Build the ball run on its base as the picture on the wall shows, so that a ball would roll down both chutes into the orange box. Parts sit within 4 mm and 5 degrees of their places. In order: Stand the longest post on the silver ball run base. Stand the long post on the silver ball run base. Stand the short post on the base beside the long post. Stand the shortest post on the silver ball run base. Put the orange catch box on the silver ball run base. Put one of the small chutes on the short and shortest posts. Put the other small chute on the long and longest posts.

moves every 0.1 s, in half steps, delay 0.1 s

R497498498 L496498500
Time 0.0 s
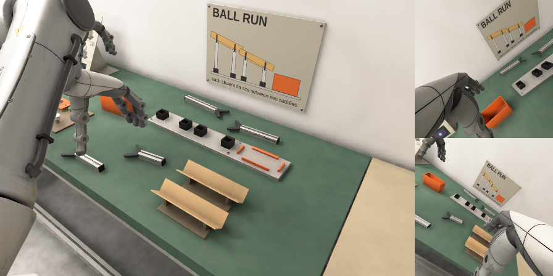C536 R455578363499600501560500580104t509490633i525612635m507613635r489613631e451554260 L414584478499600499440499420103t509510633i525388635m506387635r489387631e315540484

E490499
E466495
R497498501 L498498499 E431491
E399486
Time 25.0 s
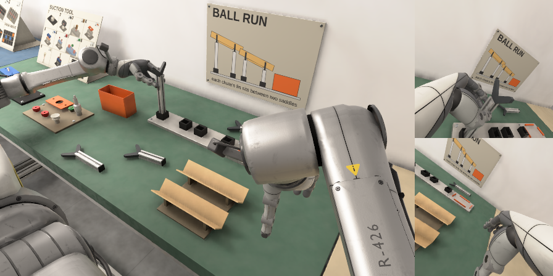C536 R535601339499600500560500580104t509490633i525612635m507613635r489613631e531576236 L461609482575542449444500417013t516464633i525435635m507435635r489453560e330608455

L499512498t502465484
Lt502465484
Lt502465484
Lt501465484
Lt501465484
Lt501465484
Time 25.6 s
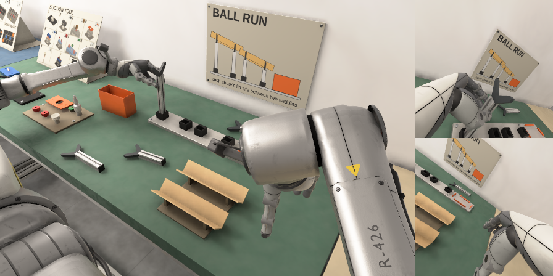C536 R535601338499600501560500580104t509490633i525612635m507613635r489613631e531576236 L460609482575541449444501417013t516464633i525435635m507435635r489453560e330609455

L499508498t500481494i499510497m499510496
L499502498t500499500i500501500m500501500
L500500497t500501500i500499500m500499500
hold
Lt500500499i500499499m500499499
Li500499500m500499500
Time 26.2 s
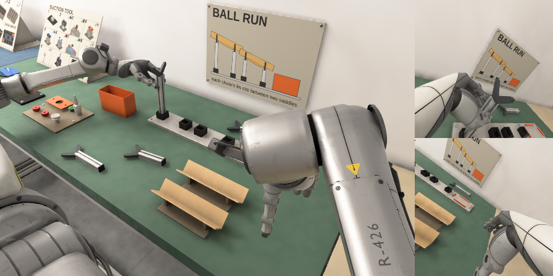C536 R535601339499600500560500580104t509490633i525612635m507613635r489613631e531576236 L461609482575542449444500417018t516467634i526433635m507433635r489453560e330608455

L491492504t499504500i499495500m500495500
L477484515t499508500i500491500m500491500r500502505
L462478526t498511500i500489500m500489500
L456474531t498511500i500489500m500489500r500501506
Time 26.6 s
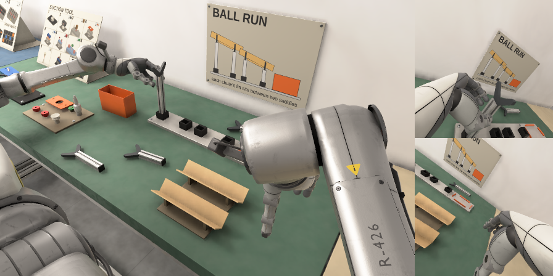C536 R535601339499600500560500580104t509490633i525612635m507613635r489613631e531576236 L458607484575542449444500417030t515473634i525426635m507426635r489454563e329608455

L456476531501500502500t498510500i500489500m500490500r500501506
L457478530504500505500t498510500i500489500m500490500r500501505
L458478527507502510500t498510500i500489500m500489500r500501504
L458476527512502516500t499508500
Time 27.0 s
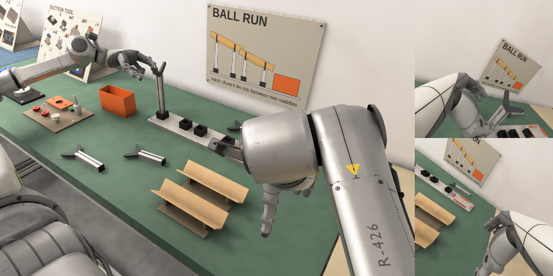C536 R535601339499600500560500580104t509490633i525612635m507613635r489613631e531576236 L449603491574545450444500417057t513486634i525412635m507413635r489456570e325606454

L457478526514500522500
L455480524517500525500
L454480522518500527500
L453478521518502527500
